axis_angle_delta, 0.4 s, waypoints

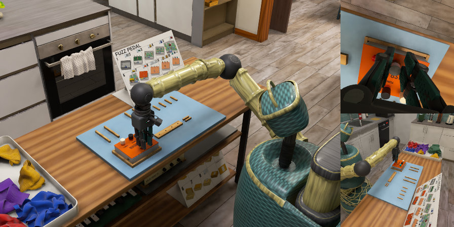R 549 247 103, 0 0 -100, -4 100 0, 22. Base. Camera -418 999 1080, 60 -56 -57, -68 -73 0

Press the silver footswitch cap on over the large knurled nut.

position: 0.0 0.0 -1.3; rotation: 0.76 -0.64 0.04 0.1; gripper: 0.0
base: 0.0 0.0 0.0
